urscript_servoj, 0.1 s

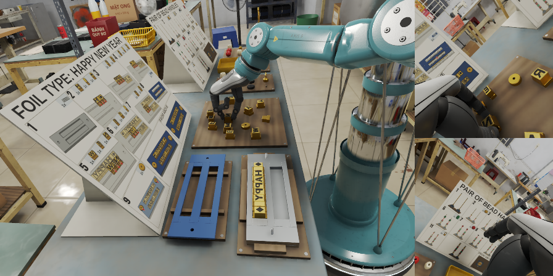R joints 42 8 -35 118 8 -114 38, 464 -89 320, 0 0 -100, 100 0 0, 96, tips 15 -12 123, 21 106 124, 4 106 125. L joints 2 29 -32 101 -5 -60 54, 401 239 20, 0 0 -100, -98 -20 0, 6, tips 15 -31 124, 16 -60 125, 7 -44 67. Torso joints 425. Base. Camera 170 821 379, 38 -73 -56, -92 -38 -13
servoj([0.7255, 0.1371, -0.6079, 2.0557, 0.1417, -1.9966, 0.6677]) # right
rq_move(0) # right
set_thumb([0.015, -0.012, 0.123]) # right
set_index([0.021, 0.106, 0.124]) # right
set_middle([0.004, 0.106, 0.125]) # right
servoj([0.0416, 0.5123, -0.5625, 1.7705, -0.0925, -1.0517, 0.9492]) # left
rq_move(240) # left
set_thumb([0.015, -0.031, 0.124]) # left
set_index([0.016, -0.060, 0.125]) # left
set_middle([0.007, -0.044, 0.067]) # left
set_torso([0.425])
set_base([0.000, 0.000, 0.0000])

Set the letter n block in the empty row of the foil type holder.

servoj([0.0415, 0.5129, -0.5621, 1.7727, -0.0919, -1.0534, 0.9488]) # left
rq_move(255) # left
set_thumb([0.016, -0.038, 0.123]) # left
set_index([0.017, -0.053, 0.123]) # left
set_middle([0.007, -0.044, 0.065]) # left
set_base([0.000, 0.000, 0.0002])
